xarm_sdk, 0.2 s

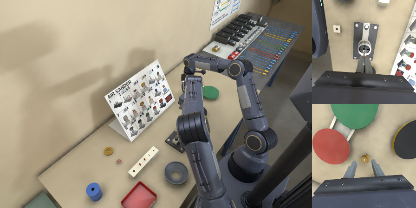R 579 -405 62, 0 0 -100, -65 76 0, 46. L 405 -135 160, 0 -1 -100, 100 1 0, 2. Base. Camera 89 508 969, 44 -54 -72, -77 -63 -1
right.set_servo_cartesian([579.0, -404.6, 61.9, -179.9, -0.1, -139.6])
right.set_gripper_position(357)
left.set_servo_cartesian([404.7, -134.8, 159.5, -179.9, 0.4, 90.4])
left.set_gripper_position(16)
base.move(0.0, 0.0, 0.0)

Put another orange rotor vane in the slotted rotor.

left.set_servo_cartesian([404.9, -134.8, 155.0, -179.9, 0.4, 90.4])
left.set_gripper_position(2)
